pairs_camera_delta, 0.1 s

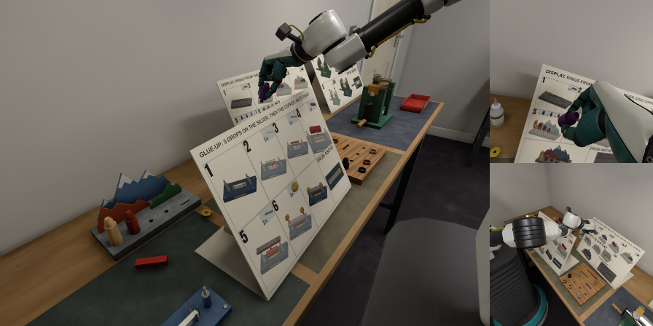R 58 -207 766, -31 79 53, -48 -62 62, 10, tips 14 29 124, 15 64 125, 7 45 62, -10 43 55, -22 42 51. Base. Camera 1345, -4 -85 -52

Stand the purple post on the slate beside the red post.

position x=-1 y=+0 z=-1 rotation rx=+0.0 ry=+0.0 rz=+0.0 grip=-10 thumb thumb_x=+1 thumb_y=+10 thumb_z=-3 index index_x=+1 index_y=-9 index_z=-3 middle middle_x=+0 middle_y=+0 middle_z=+1 ring ring_x=+0 ring_y=-1 ring_z=+0 little little_x=+0 little_y=+0 little_z=+1 | base forward=+3 left=-1 turn_left=+6.6
